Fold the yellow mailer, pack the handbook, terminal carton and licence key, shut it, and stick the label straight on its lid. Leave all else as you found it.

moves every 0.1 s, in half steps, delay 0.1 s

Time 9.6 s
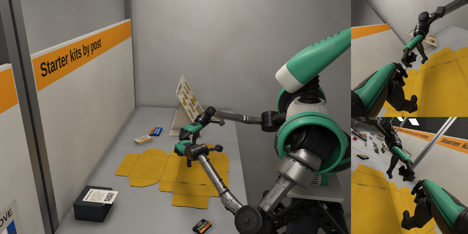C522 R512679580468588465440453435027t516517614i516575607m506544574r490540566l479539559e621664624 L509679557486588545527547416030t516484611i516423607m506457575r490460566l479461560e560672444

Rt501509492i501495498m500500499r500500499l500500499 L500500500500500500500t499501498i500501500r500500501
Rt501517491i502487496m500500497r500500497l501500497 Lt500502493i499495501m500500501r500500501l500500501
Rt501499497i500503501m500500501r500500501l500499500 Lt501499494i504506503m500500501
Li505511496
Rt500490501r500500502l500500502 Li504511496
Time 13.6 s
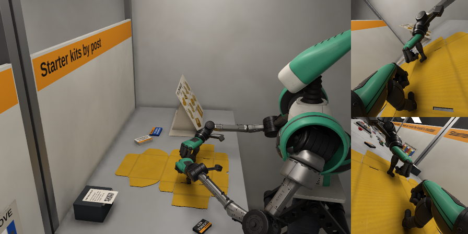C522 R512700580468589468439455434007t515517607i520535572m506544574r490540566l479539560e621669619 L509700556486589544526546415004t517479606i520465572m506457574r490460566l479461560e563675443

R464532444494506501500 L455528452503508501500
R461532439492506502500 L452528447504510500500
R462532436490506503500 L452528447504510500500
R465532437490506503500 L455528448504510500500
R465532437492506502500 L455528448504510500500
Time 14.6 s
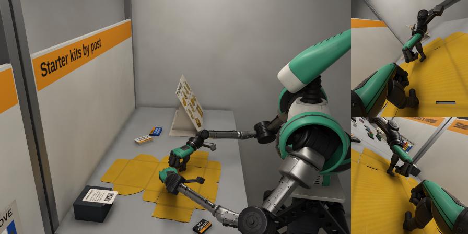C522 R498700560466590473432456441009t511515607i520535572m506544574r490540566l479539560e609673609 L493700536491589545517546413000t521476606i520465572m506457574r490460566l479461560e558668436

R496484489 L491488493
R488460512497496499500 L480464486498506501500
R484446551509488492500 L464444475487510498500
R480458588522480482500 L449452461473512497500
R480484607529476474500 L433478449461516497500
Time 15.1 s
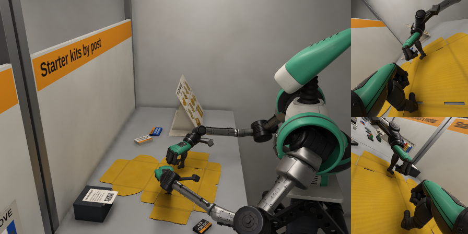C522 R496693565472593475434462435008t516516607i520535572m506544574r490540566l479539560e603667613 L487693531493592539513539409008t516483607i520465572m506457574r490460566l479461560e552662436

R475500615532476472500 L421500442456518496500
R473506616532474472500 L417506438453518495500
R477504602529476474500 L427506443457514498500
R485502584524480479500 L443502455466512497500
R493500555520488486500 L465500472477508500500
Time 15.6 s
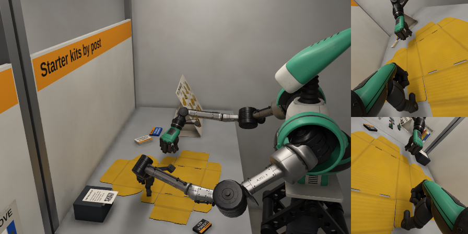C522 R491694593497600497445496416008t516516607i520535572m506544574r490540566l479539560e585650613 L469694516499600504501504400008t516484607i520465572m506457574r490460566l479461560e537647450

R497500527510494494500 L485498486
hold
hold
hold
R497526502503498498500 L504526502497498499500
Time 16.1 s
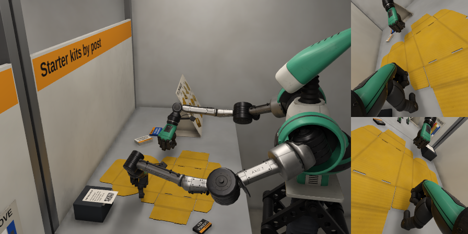C522 R490694599501600503449503414008t516516607i520535572m506544574r490540566l479539560e582648612 L466694513499600497498497400008t516484607i520465572m506457574r490460566l479461560e536645452

R494548506505496497500 L509548504495496499500
R496558505505494497500 L512560505495494499500
R496550505503496498500 L507552503496496500500
R498544501 L503544501
R500536500 L502534499
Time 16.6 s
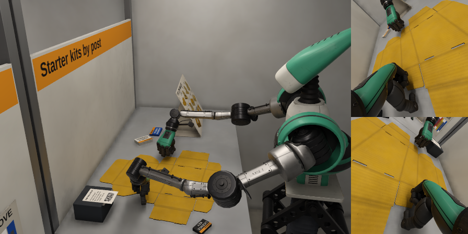C522 R489705600504600506452507413008t516516607i520535572m506544574r490540566l479539560e577647606 L467705514500600493501493400008t516484607i520465572m506457574r490460566l479461560e537649455

R503526501 L502520499
hold
L498520501
hold
hold
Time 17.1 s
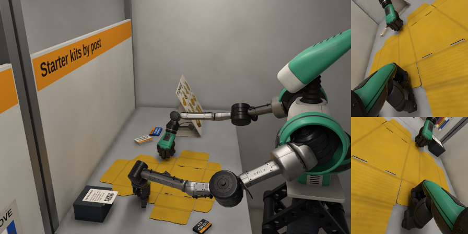C522 R489705600503600507451508413007t515517606i520535572m506544574r490540566l479539560e577647606 L468706514499600493501493400007t515483607i520465572m506457574r490460566l479461560e537649455

R497516488 L501514513
R494510478 L503508524e499498505
R493508476 L504506526
R495510484 L502506515
R497510488 L503508512
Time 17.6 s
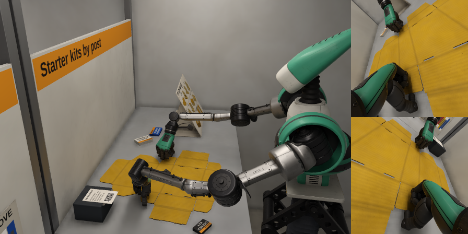C522 R488705597503600507452508413008t516516607i520535572m506544574r490540566l479539560e577648605 L468706517499600492501492400009t516484607i520465572m506457574r490460566l479461560e537649456

R499508487 L503506512
R498504489 L502502511
R498498492496500500500 L502496508504500500500
R499490494485500506500 L502488508516500500500
R500480493475500513500 L504480507530500499500
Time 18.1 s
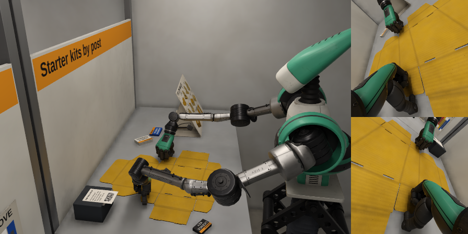C522 R488705597503600506452507413011t515514608i520535572m506544574r490540566l479539560e578648606 L468705518499600494501494400011t515486608i520465572m506457574r490460566l479461560e537649455

R499472491468502517500 L505472509537500499500
R498468489469502518500 L505466509536500502500
R497472488474500515500 L504470511529500501500
R498478485481500511500 L504476514521500499500
R495482484484500507500 L505482516518500499500
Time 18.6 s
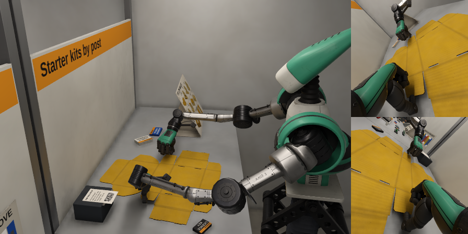C522 R488698596490598484453481414012t515512609i520535572m506544574r490540566l479539560e582652609 L468699519499598519501519402012t515488609i520465572m506457574r490460566l479461560e540653449

R496482481485500506500 L506482518516500500500
R494474474487500505500e508504505 L508474525516500500500
R494468466489500504500e510504506 L510468533513500499500
R493480469490500503500 L509480532
hold
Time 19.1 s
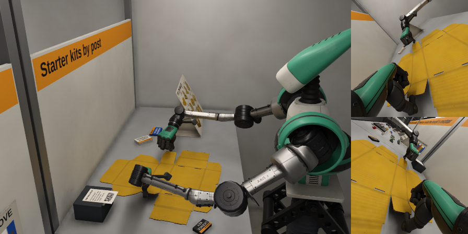C522 R487690592485596475454471416011t514513608i520535572m506544574r490540566l479539560e583651610 L469691522498596529501529404011t514487608i520465572m506457574r490460566l479461560e541653448

hold
hold
hold
R490498464495500503500 L509498534506500499500
R485486439492500502500 L514486559509500499500
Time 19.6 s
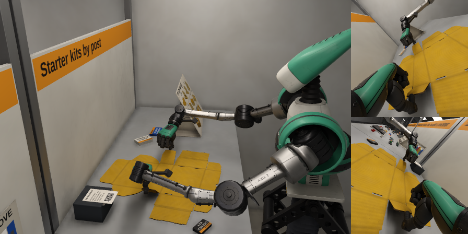C522 R487690592485595474454470416010t514514607i520535572m506544574r490540566l479539560e583652610 L470690523499596529501529404010t514485607i520465572m506457574r490460566l479461560e541653448

R480490423490500503500 L519488575512500500500
R480510428489500504500 L517508571512500497500
R480530440489500504500 L512528563512500497500
R483544452489500504500 L507542551511500498500
R485536460489502504500 L506546541512500500500
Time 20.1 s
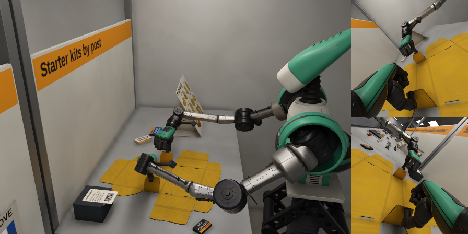C522 R483689576482593468455463419008t516517607i520535572m506544574r490540566l479539560e582656604 L474688538499593537501537407006t516482607i520465572m506457574r490460566l479461560e542657455

R493532465491502505500 L509532534512500500500
R497532467493500504500 L513532530508500502500
R496534474 L511532526505500501500
R497534479 L505532520
R496530486 L502530515
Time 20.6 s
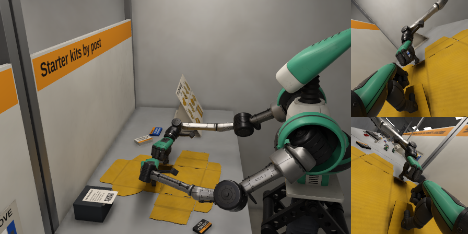C522 R481697567479590462456457421008t516516607i520535572m506544574r490540566l479539560e581658599 L475697547499590544501544410008t516484607i520465572m506457574r490460566l479461560e544660461

R498518492 L502520508
R502508499 L501504502e498496497
R502488508 L497484490
R503462521 L494458478
R513428537498500501500 L496428463
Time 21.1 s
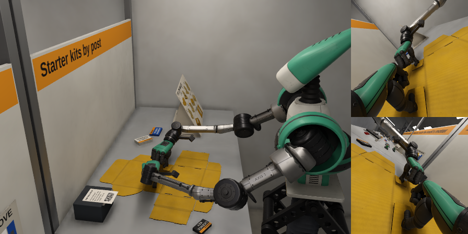C522 R480697567479590463456457421008t516516607i520535572m506544574r490540566l479539560e581658600 L475697547499590543501543410008t516484607i520465572m506457574r490460566l479461560e543659459

R525412541 L502414452
R528416539498500501500e526490547 L506418452
R525434530 L507434461
R513464518 L503464477
R504488507 L499486491
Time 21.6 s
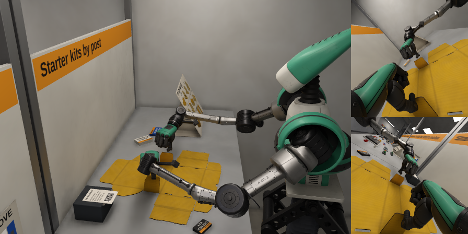C522 R486679576478590462456456421008t516516607i520535572m506544574r490540566l479539560e586657609 L476679537499590544501544410008t516484607i520465572m506457574r490460566l479461560e543656448

hold
hold
hold
hold
hold
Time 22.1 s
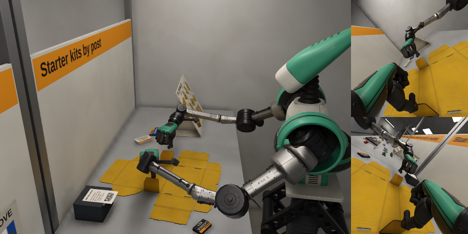C522 R486678576479590462456456421008t516516607i520535572m506544574r490540566l479539560e586656609 L476679536499590544501544410008t516484607i520465572m506457574r490460566l479461560e543656448

R506502487500496500500 L529494490492486498500
R515504470502492499500 L562488479482470497500
R524506451502488499500 L595482472476458495500
R531504439503486501500 L609482472474452492500
R534508436502484499500 L618490483476452491500
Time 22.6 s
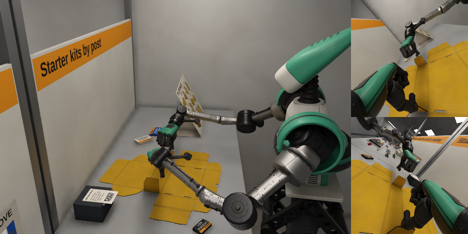C522 R489680570481590461461457418008t516516607i520535572m506544574r490540566l479539560e587659608 L489676531493595531522532408008t516484607i520465572m506457574r490460566l479461560e550655430

R532510437502484499500 L619500497478452490500
R530512438502484499500 L617512509481454488500
R531516439502486499500 L614518516483454487500
R527528447502488499500 L613520519483456487500
R520542460502490499500 L613522519483456487500
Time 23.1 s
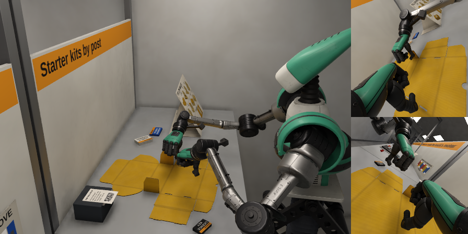C522 R498683554487591461472459413008t516516607i520535572m506544574r490540566l479539560e589663605 L518679531493599511560513421008t516484607i520465572m506457574r490460566l479461560e555659427

R513554478 L604534518483458487500
R505558492 L588552515486462488500e509544558
R502556499 L557572510487474489500
R502550499 L528586504489486490500
R500540500 L507586500492494491500
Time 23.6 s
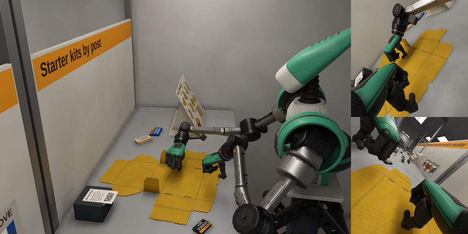C522 R500696550489592461475460412008t516516607i520535572m506544574r490540566l479539560e591667602 L539691533501600499581498442008t516484607i520465572m506457574r490460566l479461560e558669437

R500532500 L502576499496496493500
R500526500 L500560500
R503528501 L500544500
R503528501 L500526500
hold
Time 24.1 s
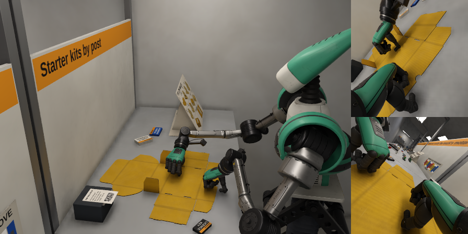C522 R500701550488592463475461412007t516517607i520535572m506544574r490540566l479539560e590667601 L540706533505600497583494444008t515483607i520465572m506457574r490460566l479461560e562671436

hold
R500526500495498499500
R500526500
hold
hold
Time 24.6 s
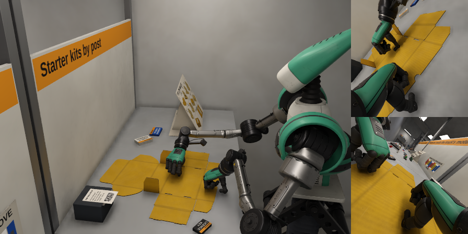C522 R500701550488593464475462411007t516517607i520535572m506544574r490540566l479539560e590667601 L540706533505600497583494444007t515483607i520465572m506457574r490460566l479461560e562671437

L482512501
L473512505
L470512504
L476512503
L482504501
L488494500499500503500
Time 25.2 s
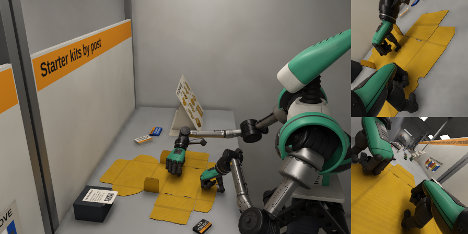C522 R500701550488593464475462411007t515517607i520535572m506544574r490540566l479539560e590667601 L537706534506600496583493444009t517484607i520465572m506457574r490460566l479461560e561671438

L488486500507500512500
L491478501516500523500
L491472501520500530500e514490464
L491468501520500530500
L488470503516500523500
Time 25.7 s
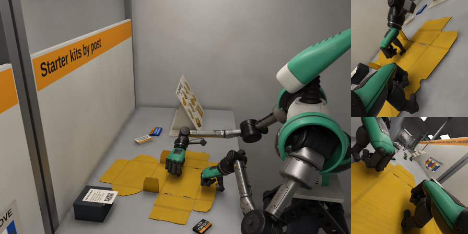C522 R500701550488593464475463411007t515517607i520535572m506544574r490540566l479539560e590667601 L535702534490599506582512444009t517485608i520465572m506457574r490460566l479461560e563669432

L492478502511502514500
L492482502509502511500
L489482502507500512500
L483476503507500512500
L477470504509500511500
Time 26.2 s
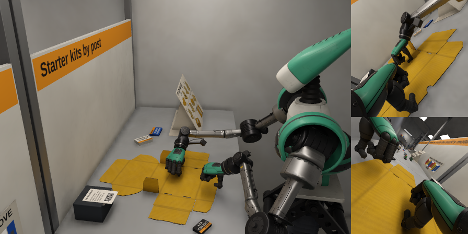C522 R500701550488593464475463411007t516517607i520535572m506544574r490540566l479539560e590667601 L533695535477596515579528446008t516484607i520465572m506457574r490460566l479461560e564668429

L481478504
L489490502
hold
hold
L497502502
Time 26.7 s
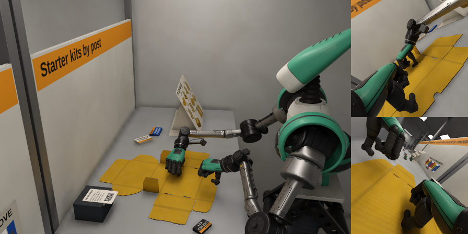C522 R500701550488593464475463411007t516517607i520535572m506544574r490540566l479539560e590667601 L530692535473595519578533447008t516484607i520465572m506457574r490460566l479461560e564668428

hold
hold
L495504503
L493504504
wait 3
L508512498489500486500
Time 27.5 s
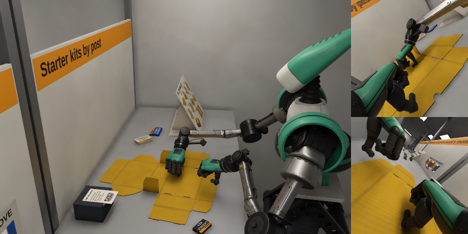C522 R500701550488593464475463411007t516517607i520535572m506544574r490540566l479539560e590667601 L530692536473594519578533447008t516484607i520465572m506457574r490460566l479461560e564668429

L520526495478500471500
L532536495470500457500
L534542494468500454500e476506542
L523542496478502467500
L511542498490502483500
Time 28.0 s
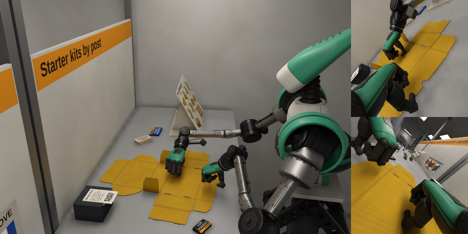C522 R500701550488593464475462411007t516518607i520535572m506544574r490540566l479539560e590667601 L538701533502600498582497443008t516484607i520465572m506457574r490460566l479461560e560669436

L503542501496500493500
L498538501
L496524500
L495514499
L485514502
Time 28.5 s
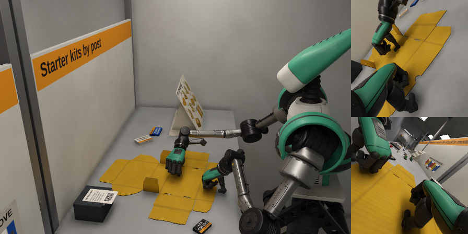C522 R500701550488593464475462411007t515517607i520535572m506544574r490540566l479539560e590667601 L539706533505600496582493443008t516483607i520465572m506457574r490460566l479461560e561670437

L473514505
L471514506
L476512503
L484506500
L486496499502500503500
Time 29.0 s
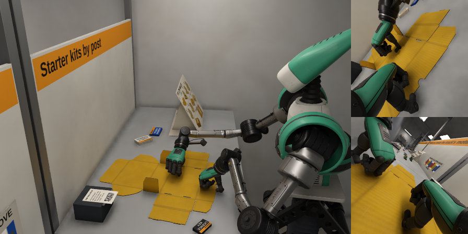C522 R500701550488593464475462411007t515517607i520535572m506544574r490540566l479539560e590667600 L536706534506600496582492443010t518485607i520465572m506457574r490460566l479461560e560670438

L488488500508500514500
L489480502516500523500
L491472501522500529500
L489468502522500529500
L488472503517500525500
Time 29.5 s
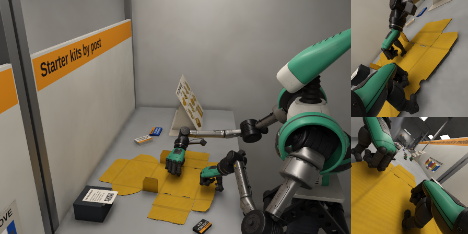C522 R500701550488593464475463411007t515517607i520535572m506544574r490540566l479539560e590667601 L534701534489599508581514443011t518486609i520465572m506457574r490460566l479461560e563669432

L486476504510500517500
L487478505508500514500
L484476505510500513500e497492490
L476470507510500513500
L469464507509500511500
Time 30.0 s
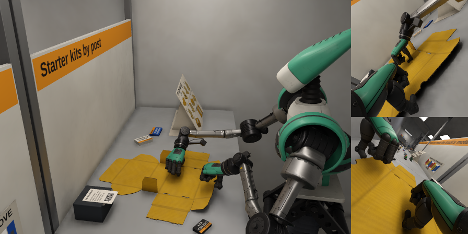C522 R500701550488593464475462411007t513517606i520535572m506544574r490540566l479539560e590667601 L532695535476596516579529445012t517487609i520465572m506457574r490460566l479461560e564668428

L474474506505498509500
L482488506
L489496504501500502500
hold
hold
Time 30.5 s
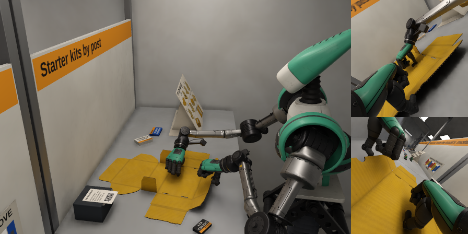C522 R500701550488593464476462411007t513517606i520535572m506544574r490540566l479539560e590667601 L530692535473595518578532446011t517487608i520465572m506457574r490460566l479461560e564667428

L490500503
L479494503502500503500
L459482506505504509500
L444474508509506511500
L442476511510504513500
L445490514509502511500
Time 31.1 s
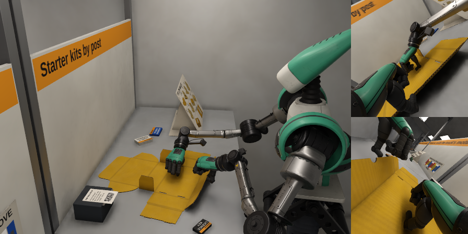C522 R500701550488593464476462411007t511517606i520535572m506544574r490540566l479539560e590667601 L523687536469592524574539445010t518486608i520465572m506457574r490460566l479461560e562665427

L447508517506500510500
L451516515506500510500
L457514514510500513500
L459514510509500511500e502502503
L459518510e497500507
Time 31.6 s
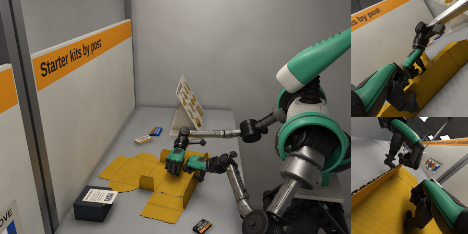C522 R499701550488593464476462411007t511517606i520535572m506544574r490540566l479539560e590667601 L512689540461587529570549448009t517484607i520465572m506457574r490460566l479461560e562666429

L461520509e493500511
L466526509e493504511
L472528507498500497500e491504512
L474532506494500494500e490502515
L477528504
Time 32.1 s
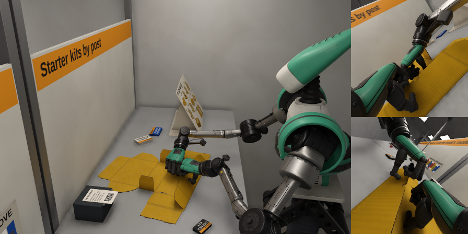C522 R500701550488593464476462411007t511517606i520535572m506544574r490540566l479539560e590667601 L506694542462588528571547447008t517483607i520465572m506457574r490460566l479461560e559667432

hold
L484520500499498498500
hold
L485520502
hold
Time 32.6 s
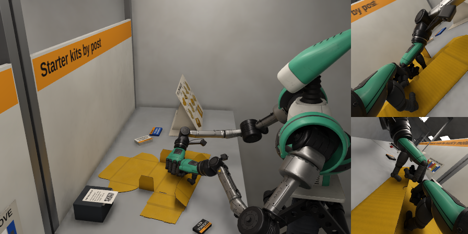C522 R500701550488593464476462411007t510517606i520535572m506544574r490540566l479539560e590667600 L506694542464589527572545447007t517482606i520465572m506457574r490460566l479461560e559666433

L483520503
L479528503
L477534504
L477534504
hold
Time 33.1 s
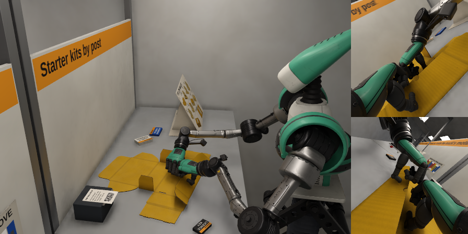C522 R500701550488592464476462411007t509517606i520535572m506544574r490540566l479539560e590667600 L505695543464589527572545447006t517482606i520465572m506457574r490460566l479461560e559667433

hold
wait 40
L486506499502508503500
L492484498502520503500
L507468496501532502500
L526456489496542498500
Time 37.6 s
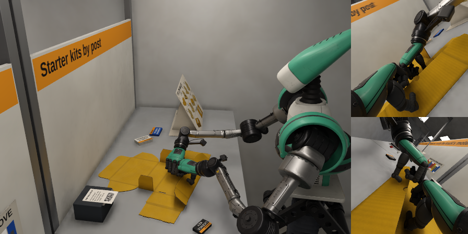C522 R499701550488592464476462411007t511517606i520535572m506544574r490540566l479539560e590667601 L505693543466589530567545441008t518484607i520465572m506457574r490460566l479461560e557662429

L538454466492552495500
L536454444491556493500
L525462436494550494500e491376426
L515472442497538495500e500394444
L509478448498532497500
